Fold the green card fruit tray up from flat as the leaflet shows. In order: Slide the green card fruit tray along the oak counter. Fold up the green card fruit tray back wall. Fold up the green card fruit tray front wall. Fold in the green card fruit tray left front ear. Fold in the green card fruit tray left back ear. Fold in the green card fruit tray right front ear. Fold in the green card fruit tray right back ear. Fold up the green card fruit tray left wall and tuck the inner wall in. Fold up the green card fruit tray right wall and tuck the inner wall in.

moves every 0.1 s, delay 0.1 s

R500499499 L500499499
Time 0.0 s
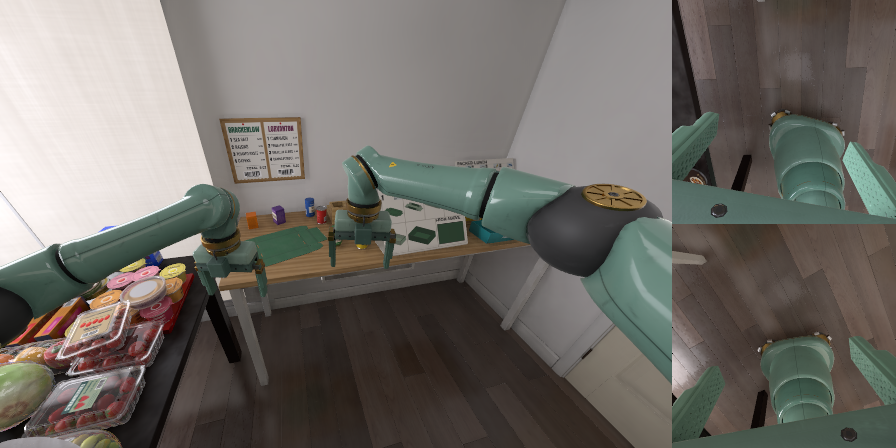C530 R514586352501600499600499495110e566529300 L445599344499600499600501496110e393557294 E506530

E498510
E492535
L500500500 E485565
R500500500 E480585
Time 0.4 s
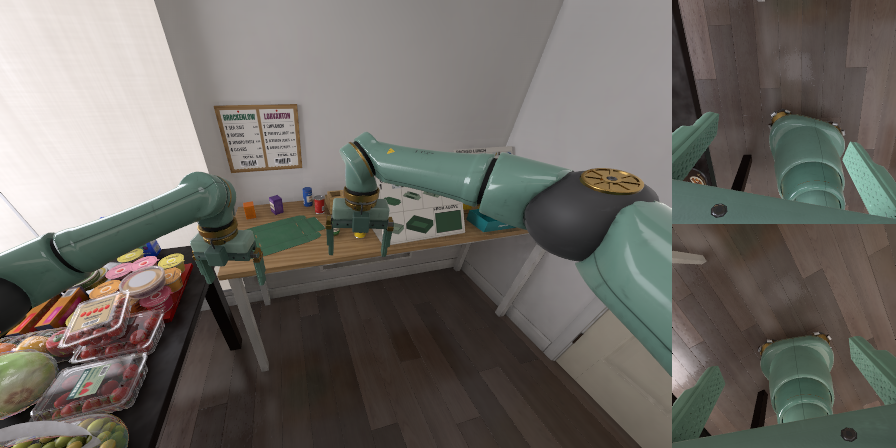C537 R511584353501600499600499498110e564527302 L442596343499600499600501499110e392554292 E504537

E481583
E486559
hold
hold
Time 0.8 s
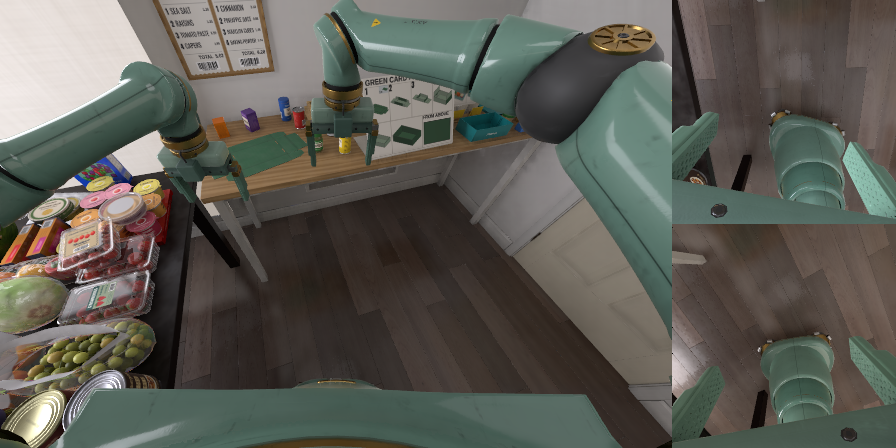C553 R503578357501600500600499504110e559521309 L435591342499600499600501505110e388549288 E500554

hold
hold
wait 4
R498500498499500501500
R496501496499501503500
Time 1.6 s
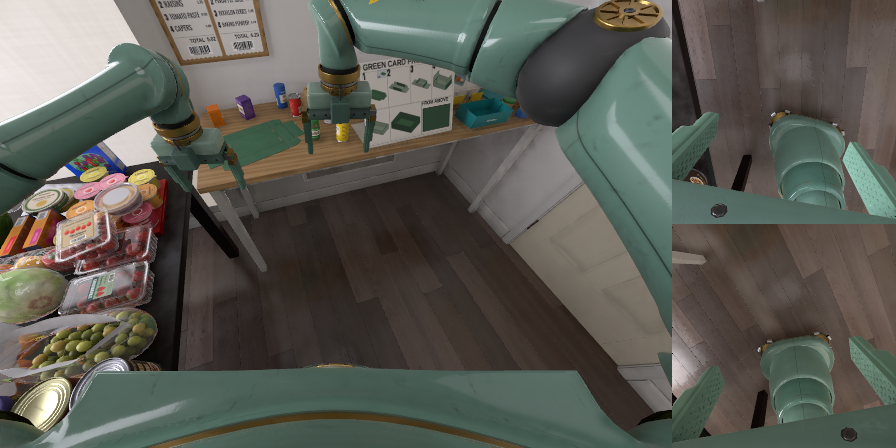C554 R503578357501600499600499504110e559521310 L435590342499600499600501505110e388548288 E500554

R493501494498502505500e504500500
R490502493496502507500
R486502491495502509500e503501500
R484502489494504511500e506501500
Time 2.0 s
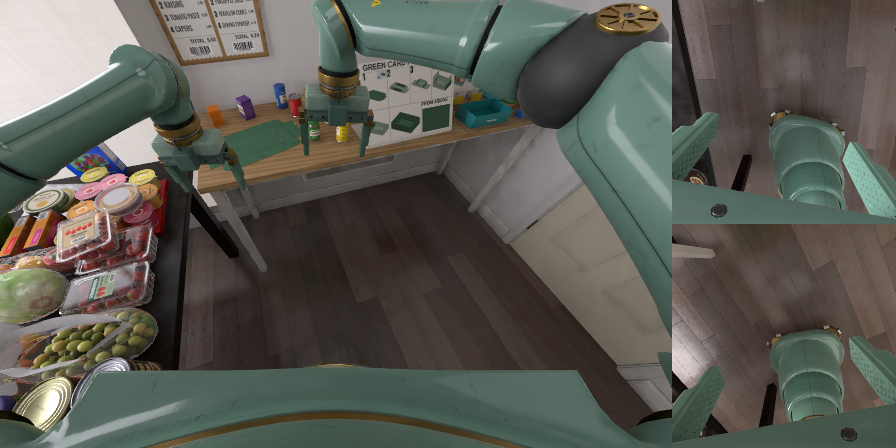C554 R499579354493600495600507502110e560523310 L435591343499600499600501505110e388549288 E500554

R481500488493505513500e508502500
R479498486492506515500e509502500
R477497485491508516500e509503501
R474492485489510518500e510502500
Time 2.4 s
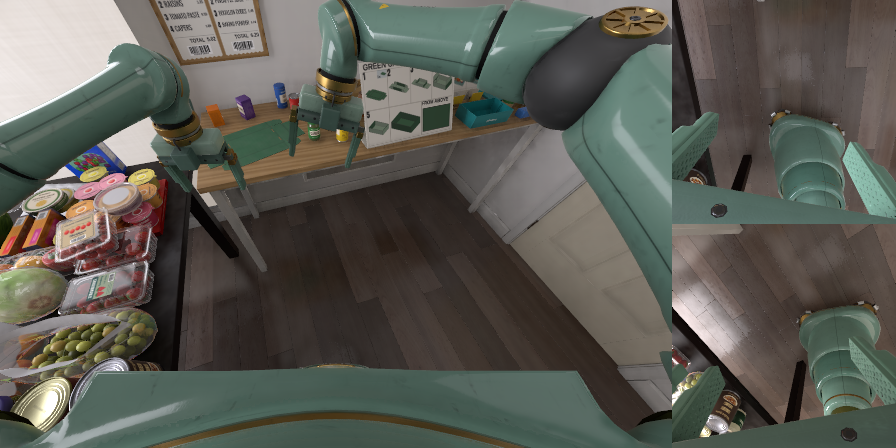C554 R490579349473595486596527492110e563523310 L435590342499600499600501505110e388548288 E500554

R473490484487512519500e511505501
R472485486485514520500e511503500
R472482487482516521500e512505500
R473477491480518521500e512506500
